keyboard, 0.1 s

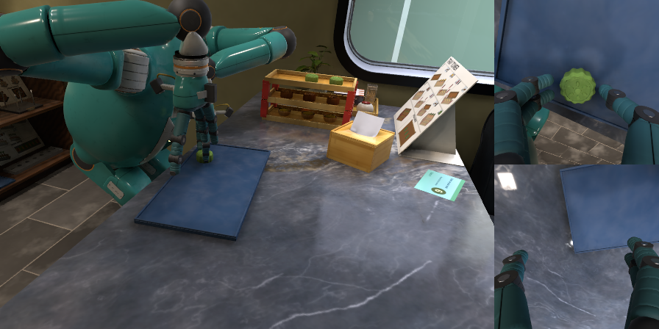R -91 285 606, 0 100 0, 32 0 95, 126, tips 0 -75 146, 12 74 147, -12 74 147. L -108 434 922, 0 100 0, 19 0 -98, 59, tips 0 39 146, 12 -38 146, -12 -38 147. Base. Camera 472, 2 46 89, 100 -4 0

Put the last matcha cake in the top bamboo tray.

L> f3 s1
